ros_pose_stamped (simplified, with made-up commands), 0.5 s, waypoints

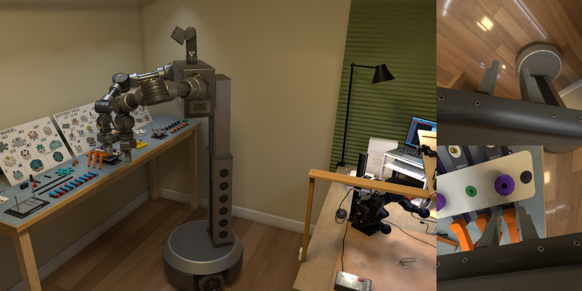R 560 -72 83, 0 -1 -100, -76 65 0, 29. L 447 372 200, 0 0 -100, -17 -99 0, 34. Base. Camera 444 2008 900, -25 -90 -36, -96 26 0
right_pose: {position: {x: 0.5604, y: -0.0724, z: 0.0827}, orientation: {x: 0.420, y: -0.908, z: 0.003, w: 0.002}}
right_gripper: {position: 0.0291}
left_pose: {position: {x: 0.4469, y: 0.3715, z: 0.1999}, orientation: {x: 0.996, y: -0.087, z: -0.001, w: 0.001}}
left_gripper: {position: 0.0342}
base: {forward: 0.0000, left: 0.0000, turn_left: 0.000}

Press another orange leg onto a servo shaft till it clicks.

right_pose: {position: {x: 0.5596, y: -0.0787, z: 0.1197}, orientation: {x: 0.432, y: -0.902, z: 0.003, w: 0.003}}
left_pose: {position: {x: 0.4469, y: 0.3713, z: 0.1999}, orientation: {x: 0.996, y: -0.087, z: -0.001, w: 0.001}}
base: {forward: -0.0002, left: 0.0000, turn_left: 0.000}
